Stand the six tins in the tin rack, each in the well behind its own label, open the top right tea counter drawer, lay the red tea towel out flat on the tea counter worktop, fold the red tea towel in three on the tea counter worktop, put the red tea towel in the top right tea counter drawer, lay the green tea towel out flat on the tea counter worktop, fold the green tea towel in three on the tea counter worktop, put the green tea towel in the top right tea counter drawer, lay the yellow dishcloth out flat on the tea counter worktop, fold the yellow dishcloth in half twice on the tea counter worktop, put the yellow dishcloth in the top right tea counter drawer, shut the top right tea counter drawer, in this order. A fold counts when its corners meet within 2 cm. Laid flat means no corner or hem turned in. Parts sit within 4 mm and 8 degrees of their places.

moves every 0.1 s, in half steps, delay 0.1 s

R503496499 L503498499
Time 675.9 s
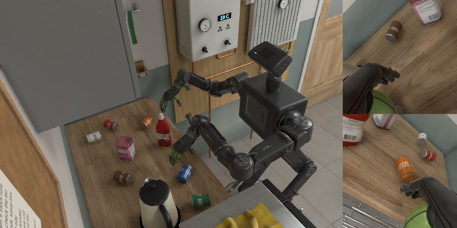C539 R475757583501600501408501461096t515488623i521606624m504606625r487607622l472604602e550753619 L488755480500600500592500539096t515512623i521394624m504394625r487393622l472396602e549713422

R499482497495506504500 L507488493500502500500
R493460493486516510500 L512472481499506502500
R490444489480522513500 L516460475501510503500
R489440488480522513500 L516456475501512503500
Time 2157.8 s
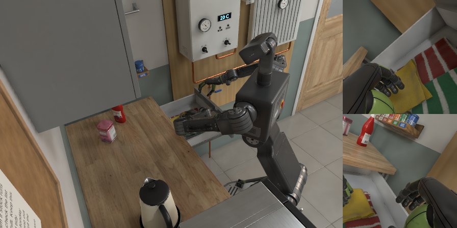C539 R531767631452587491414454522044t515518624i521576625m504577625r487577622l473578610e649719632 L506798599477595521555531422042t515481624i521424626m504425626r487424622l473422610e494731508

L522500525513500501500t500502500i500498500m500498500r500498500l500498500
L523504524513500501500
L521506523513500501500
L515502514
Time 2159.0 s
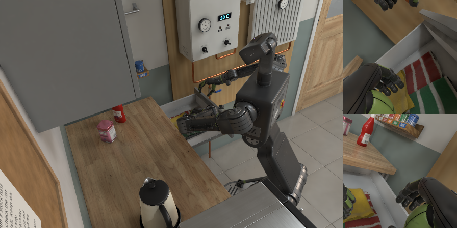C539 R531767631452587491414454522044t515518624i521576625m504577625r487577622l473578610e649719632 L518796600479596519550527418046t514484624i521422626m504422626r487422622l473420610e496730513

L533488478470512503500
L535490482470514503500
L531494484472512504500
L519494488482506503500e511498516
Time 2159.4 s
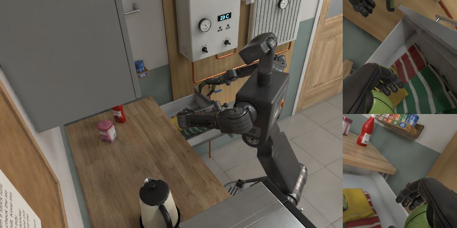C539 R531767631452587491414454522044t515518624i521576625m504577625r487577622l473578610e649719632 L525794596477597500542510410046t514484624i521422626m504422626r487422622l473420610e497726518

L506496494494502501500
hold
hold
hold
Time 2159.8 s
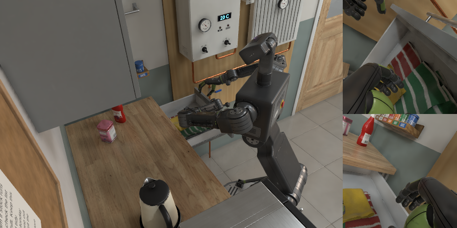C539 R531767631452587491414454522044t515518624i521576625m504577625r487577622l473578610e649719632 L525794595477597498541508409046t514484624i521422626m504422626r487422622l473420610e498726518

Lt501503501i499496501m500504498r500501499
Lt500512501i497487501m501520487r501514494l500505500
Lt500521500i495478499m501528471r502533476l503525491
Lt500523498i495478497m502527458r502534458l507540471
Lt501517497m501513466r504520456l505531457
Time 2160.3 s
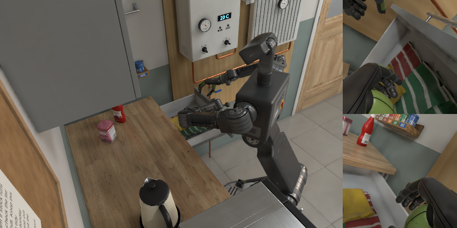C539 R531767631452587491414454522044t515518624i521576625m504577625r488577622l473578610e649719632 L525794595477597498541508409059t515500625i518404626m505448603r487449605l474440605e498726518

Lm501504481r501506475l503513465
Lt500503499m500500493r500501491l501502483
Lm500500497r500500495l501500494
Lr500499496l501499496
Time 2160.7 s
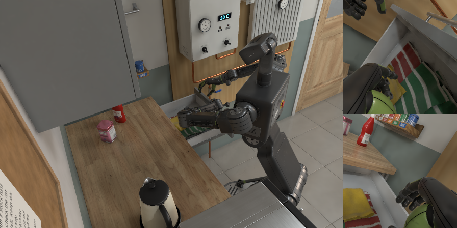C539 R531767631452587491414454522044t515518624i521576625m504577625r488577622l473578610e649719632 L525794595477597498541508409072t515512623i515395624m506456575r490461570l479462564e498726518

Lr500500498l500500498
Lr500499499l500500498
Ll500500499
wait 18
Rt500499500l500501500 Lt500496501i500504501
R502494497 L503498499499502497500
R502488497500502500500 L504500500496504495500t500497501
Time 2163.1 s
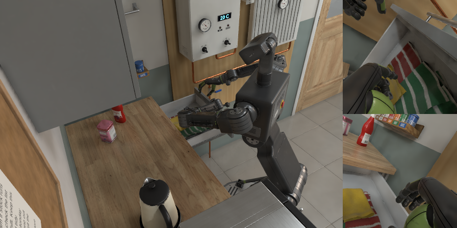C539 R531767631452587491414454522044t515518624i521576625m504577625r488577622l473579610e649718632 L525794595477597498541507409069t515510623i515397624m506456574r490460566l479461560e498726518

R502486497500504500500 L505500503497504493500
R503486495501504498500 L507500504497502493500
R503486495499504497500 L506500501497502493500
R504484498t500499500i500501500m500501500r500501500l500501500 L506500501497504493500t500495501i500505501e502510497
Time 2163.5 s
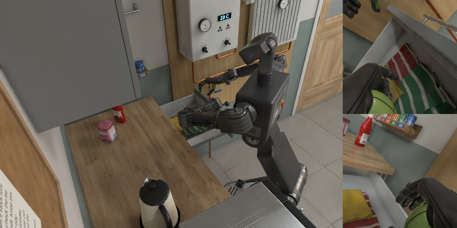C539 R531764630452587492414455524044t515517624i521576625m504577625r487577622l473579610e649718631 L527795596481598495539503408066t515508624i515399625m506456574r490460566l479461560e498726518

R502486497500502500500 L505500503497504493500t500494501i500507501r500500499l500500499
R502486497500504500500 L505500503497504493500t500496500i500503500r499500500
R502486497 L505498503497504493500t500497501i500504501
R502486497499504497500 L505498503497504493500t500500499i500499500
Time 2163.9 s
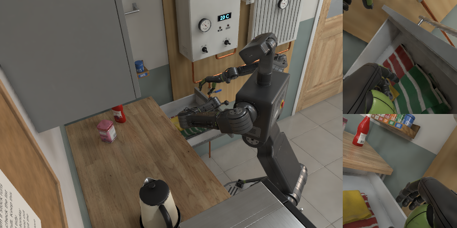C539 R532762631452588493414456526046t515516624i521577625m504577625r487577622l473580610e650717631 L528795597486599493536499407058t515503625i515404625m506456574r490460566l479461559e498727518

R503486495 L505500503497504493500e504508498
R503486495500502500500t500499500i500501500r500501500 L506500501497504493500t500498499i500503499r501500500
R504486498500504500500 L506500501497502493500t500499500i500501500
R504486498 L505500503497502493500t500493501i500506501m500500499r500500499e506512499
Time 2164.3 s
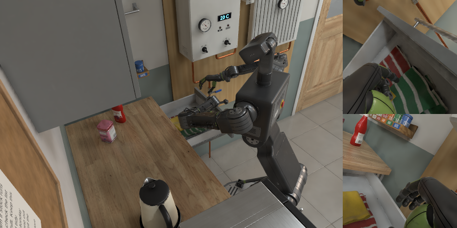C539 R532759630453588493414457528047t515516624i521578625m504577625r487578621l473580610e651716631 L529795598491599491533495406055t515502624i515407625m506456574r490460566l479461559e499728518

R502486497500502500500 L506500501497504493500t500496500i500503500m500501500r499500500
R502486497501504498500 L506500501497504493500t500493500i500507500m500500499r500500499
R502486497 L505498503497504493500t500490500i500509500m500500497r500500497l501500498e506510499
R502486497498504499500m500501500r500501500l500501500 L505500503497504493500t500498500i500502500m500500501r500500501l500500501
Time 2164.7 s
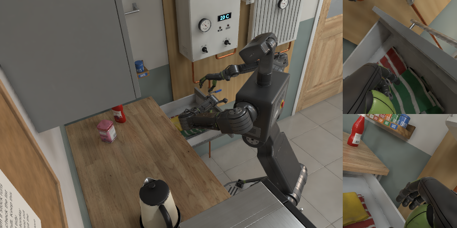C539 R533757630454589495415457530047t515516624i521578625m504577625r487578621l473580610e651715632 L531796599495599489531491405045t515495624i516412626m506456573r490460565l479461559e500730517

R503486495 L504502500497502493500t500497500i500502500m500500501r500500501l500500501
R503486495500502500500 L505500503497502493500t500503500i500497500m500500502r500500502e509512501
R502486497501504498500 L505500503497504493500
R504486498 L506500501497504493500
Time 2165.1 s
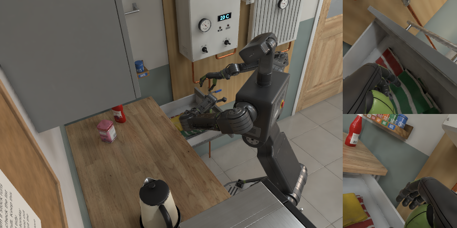C539 R533755630454589495415458533048t515516624i521578625m504578625r487579621l473581610e651714632 L532796600500599486528486405042t515492625i515414626m506456574r490460566l479461559e501732517

R502486497500502500500 L505500503499504494500e509510501
R502486497498504499500t500499500i500501500m500501500l500501500 L505500503498504492500t500496500i500502500
R503486495 L506500501497504493500
R502486497501502498500 L506500501497502493500t500496500
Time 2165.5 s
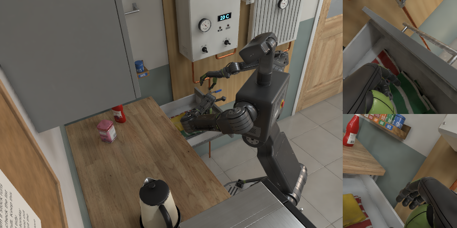C539 R534752630455589496416459535049t515515624i521578625m504579625r487579621l473581610e651712632 L533797601505599484524483404041t515492625i516414626m506456574r490460566l479461559e502734517

R504486498501504498500 L505500503497504493500i500502500
R502486497 L505500503497504493500
R502486497500504500500 L505500503497504493500t500501500i500499500
R502486497t500499500i500501500r500501500 L506500501497504493500t500495500i500503500m500500499r500500499l500500499
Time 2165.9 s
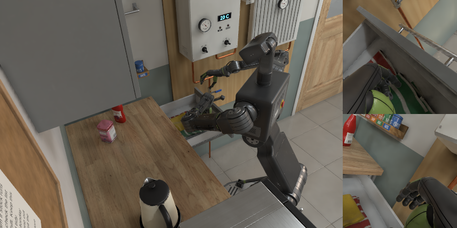C539 R534750630455589497416460537049t515515624i521579625m504579625r487579621l473582610e652711632 L534797602509598481521480404038t515489625i516416626m506456574r490460566l479461559e503734519

R503486495499502497500 L506500501497502493500t500496500i500502500m501500500r500499500l501500500
R502486497499504497500 L505500503497502493500m501500500r500499500
R502486497 L505500503497504493500t500498500i500504500m500500501r500500501l500500501
R502488497500502500500 L506500501497504493500
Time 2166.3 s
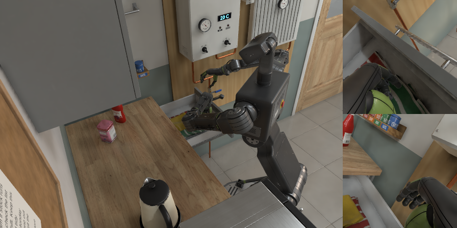C539 R535747630456590498417461540050t515514624i521580625m504579625r487580621l473582610e651711632 L535798603513597478517476404033t515486625i516418626m507456574r490459566l479461559e505734520

R502486497500504500500 L506500501497504493500
R503486495t500499500i500501500m500501500r500501500l500501500 L505500503497504493500t500496499i500504499m500500499r500500499l500500499
R502486497501504498500 L505498503497502493500t500497500i500505500l501500500
R502486497 L505498503497502493500t500496500i500505500
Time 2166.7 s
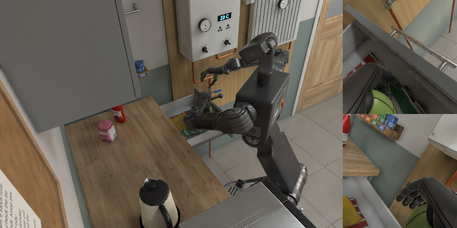C539 R535745630457590498418461541051t515514624i521580625m504580625r487580621l473582610e651710632 L537798604517595475513473405027t515482624i516424626m506456574r490460566l478461559e506734521

R502486497498502499500 L505500503497504493500i500503500
R505486496498502499500 L506500501497504493500m500500501
R504486498501504498500 L506500501499504494500
R502486497501504498500 L505500503499504494500
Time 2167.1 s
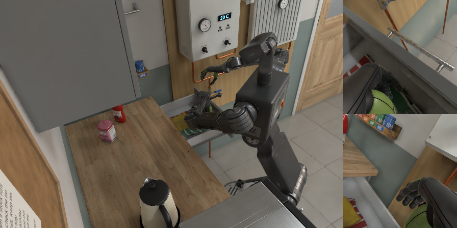C539 R536742630458591499418462543052t515513624i521580625m504580625r487581621l473583610e651709633 L538799605521594472509470405023t515480624i516427626m506457574r490460566l479461560e508734523

R500490496 L503500502499502494500
hold
hold
hold
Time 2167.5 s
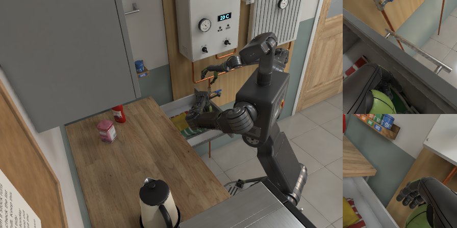C539 R536741630458591500419463544052t515513624i521580625m504580625r487581621l473583610e651709633 L539799606524593471507469405023t515480624i516427626m506457575r490460566l479461560e509735523

L500500496
L499504497
L498508496499500502500
L498510496
L499510497
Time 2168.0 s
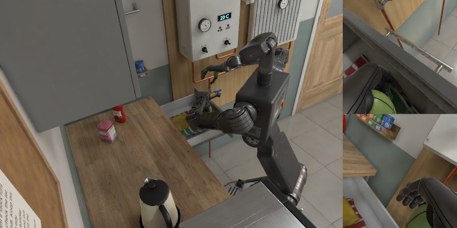C539 R536741630458591500419463544052t515513624i521580625m504580625r487581621l473583610e651709633 L538801606523593471507468405023t515480624i516427626m506457575r490460566l479461560e509735524

L499508497
L499508497
L499508497
L501506498
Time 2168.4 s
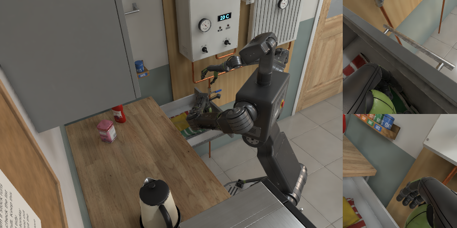C539 R536741630458591500419463544052t515513624i521580625m504580625r487581621l473583610e651709633 L538803606523593471507468405023t515480624i516427626m506457575r490460566l479461560e510736524

L501506498
L499506497
L499504497
L501502498
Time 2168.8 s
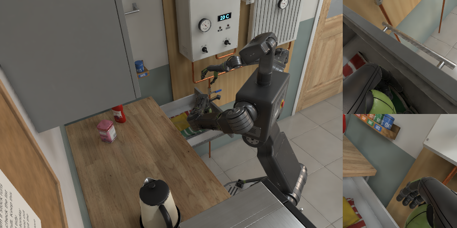C539 R536741630458591500419463544052t515513624i521580625m504580625r487581621l473583610e651709633 L538805606523593471507468405023t515480624i516427626m506457575r490460566l479461560e511737524

L502502497
L502502497i499500500
L500504496i499499500
L499498497
hold
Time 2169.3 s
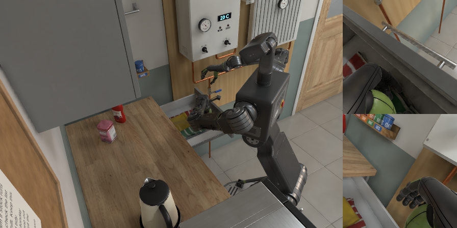C539 R536741630458591500419463544052t515513624i521580625m504580625r487581621l473583610e651709633 L538805606523593471507469405022t515480624i515428625m506457575r490460566l479461560e511737524

hold
Li500498500
hold
Li499498500
L502498497
hold
L502500497
L502502497
Li500498501
L501502494
L501498498500500500500
L502498497
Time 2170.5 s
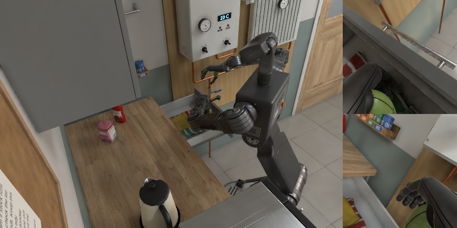C539 R536741630458591500419462544052t515513624i521580625m504580625r487581621l473583610e651709633 L538805606523593471507469405022t515480624i515428626m506457575r490460566l479461560e511737524

Li500497500
hold
hold
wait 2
L500502496504500500500
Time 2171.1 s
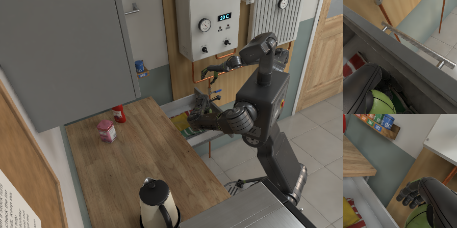C539 R536741630458591500419463544052t515513624i521580625m504580625r487581621l473583610e651709633 L538805606523593471507469405023t515480624i515427625m506456575r490460566l479461560e511737524

L501502494509500501500t500501500i500497500
L500502493509498501500
L499502497507494500500t500503500i500495500
L498500499504492500500i499495500
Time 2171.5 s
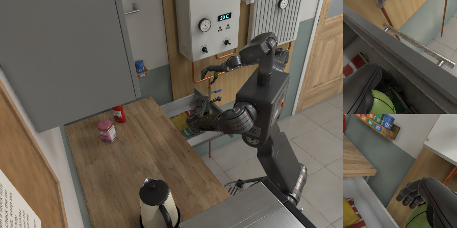C539 R536741630458591500419462544052t515513624i521580625m504580625r487581621l473583610e651709633 L538806606523595477509475404024t515481624i515426625m506456575r490460566l479461560e509739521

L498500499503492502500t500503500i499494501
L498500499503492502500t500503500i499493501
L498500499503492502500i499493500
L499502497503494502500t500503500i499491500
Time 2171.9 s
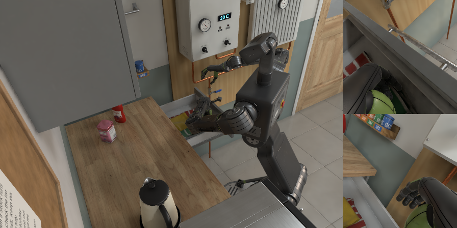C539 R536741630458591500419462544052t515513624i521580625m504580625r487581621l473583610e651709633 L538805606523596481515478404030t515484624i515422626m506456575r490460566l479461560e509739519

L499502497504494500500t500501500
L497500498502494501500t500503500i500491500
L497502498502494501500
L498502499503494502500t500504500i500491499
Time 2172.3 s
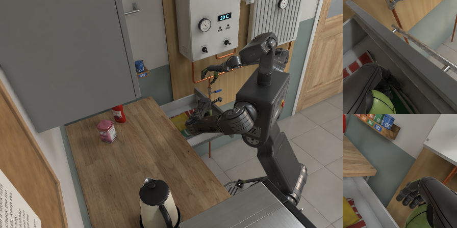C539 R536741630458591500419462544052t515513624i521580625m504580625r487581621l473583610e651709633 L538805607523596485519480404035t515487624i515416625m506456575r490460566l479461560e508740518

hold
hold
L499500497500498500500i500497500
hold
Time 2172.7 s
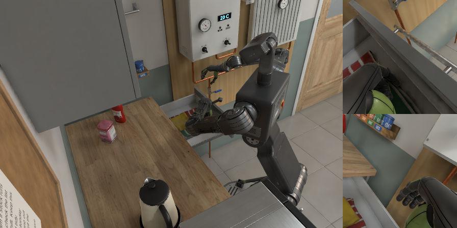C539 R536741630458591500419462544052t515513624i521580625m504580625r487581621l473583610e651709633 L538805607523596487521482404040t515490624i515412625m506456575r490460566l479461560e508741517

Li499500501
Lt500502500i499499501
L498500499499498502500
Lt500503500i500497500
L497502501499496502500
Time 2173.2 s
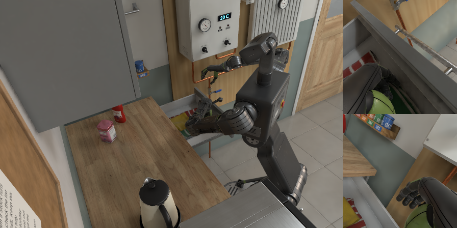C539 R536741630458591500419462544052t515513624i521580625m504580625r487581621l473583610e651709633 L538805607522597487522482404042t515492624i515413626m506456575r490460566l479461560e508741518

L497500501t500503500i500495499
L497500501499496502500t500503500
L497500501499496502500t500504500i499493499
L498500499499496502500
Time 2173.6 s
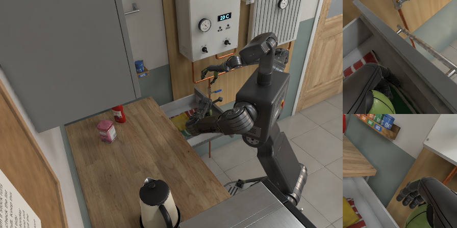C539 R536741630458591500419463544052t515513624i521580625m504580625r487581621l473583610e651709633 L537805608522597488525482405047t515495624i515409625m506456575r490460566l479461560e508741518

L498500499
L498500499
L497500498500498500500i500498500
Li500499500
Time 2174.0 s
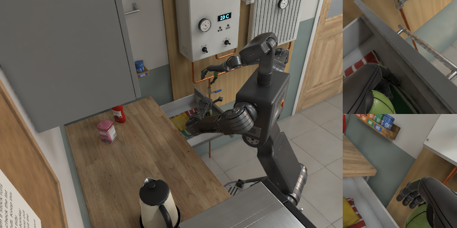C539 R536741630458591500419462544052t515513624i521580625m504580625r487581621l473583610e651709633 L537805608522597488526483405050t515497624i515407625m506456575r490460566l479461560e509741518

hold
L501498498500500500500i500501500
L499496497
L499494497
L501486498i500501501
L503478499i500502501
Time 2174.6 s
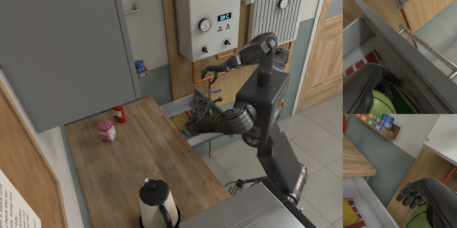C539 R536741630458591500419463544052t515513624i521580625m504580625r487581621l473583610e651709633 L537805608522597488527483405050t515497624i515407625m506456575r490460566l479461560e508740518

L503470499i500502500
L503464499t500498500i500501500
L503472492500496507500t500496500i500503500
L505486484503492514500t500499500i500501500
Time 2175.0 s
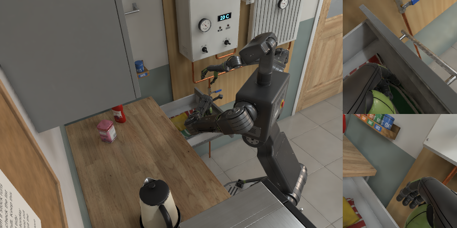C539 R536741630458591500419462544052t515513624i521580625m504580625r487581621l473583610e651709633 L537799608521597489527483405048t515496624i515409626m506456575r490460566l479461560e507738518

L508494476507490519500t500495500i500506500m500500498r500500499l500499499
L508496476508490521500t500494500m500500499r500500501l500499500
L508498476508490521500t500499500i500499500
L508498476506490520500t500495500i500504500r500500499l500500499
